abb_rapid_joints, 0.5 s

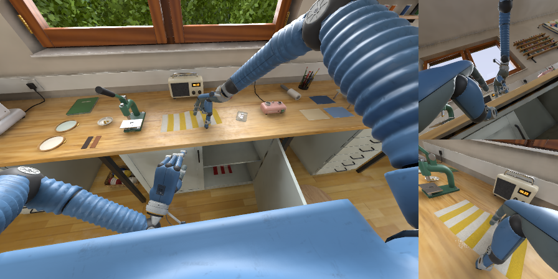R joints 111 7 20 72 40 -16 -58, 833 -57 845, -13 31 -94, 92 40 1, 87, tips 26 -2 198, 26 152 200, 10 70 120, -19 65 107. L joints 61 33 46 115 -73 99 -58, 526 61 820, 87 -36 -34, -31 12 -94, 41, tips 27 -28 198, 26 -121 200, 11 -70 120, -18 -65 107. Torso joints 250. Head -8 46. Camera 100 -11 1414, 68 -10 -73, -14 -99 0
T_ROB_R: MoveAbsJ [111.3,7.2,19.9,72.1,40.3,-16.3,-58.1], vmax, fine, tool0;
T_ROB_R: g_MoveTo 87.1;
T_ROB_R: Set_thumb [26.3,-2.1,198.0];
T_ROB_R: Set_index [26.1,151.6,200.0];
T_ROB_R: Set_middle [10.5,70.2,119.9];
T_ROB_R: Set_ring [-18.5,64.9,106.8];
T_ROB_L: MoveAbsJ [60.6,33.4,46.3,115.1,-73.3,98.8,-57.7], vmax, fine, tool0;
T_ROB_L: g_MoveTo 41.3;
T_ROB_L: Set_thumb [26.6,-28.2,197.9];
T_ROB_L: Set_index [26.5,-121.1,199.9];
T_ROB_L: Set_middle [11.1,-69.7,120.1];
T_ROB_L: Set_ring [-18.3,-64.7,106.6];
Set_torso [249.9];
Set_head [-8.0,46.1];

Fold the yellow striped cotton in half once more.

T_ROB_R: MoveAbsJ [106.5,5.7,18.4,59.7,33.3,-37.7,-65.8], vmax, fine, tool0;
T_ROB_R: g_MoveTo 86.2;
T_ROB_R: Set_thumb [25.1,-2.1,197.9];
T_ROB_R: Set_index [26.4,149.6,200.5];
T_ROB_R: Set_middle [10.2,70.2,119.4];
T_ROB_R: Set_ring [-18.5,64.9,106.9];
T_ROB_L: MoveAbsJ [60.7,33.4,46.3,115.2,-73.4,98.8,-57.8], vmax, fine, tool0;
T_ROB_L: g_MoveTo 41.1;
T_ROB_L: Set_thumb [26.6,-28.6,197.8];
T_ROB_L: Set_index [26.1,-121.0,199.8];
T_ROB_L: Set_middle [11.1,-69.6,120.2];
T_ROB_L: Set_ring [-18.3,-64.7,106.7];
Set_torso [249.1];
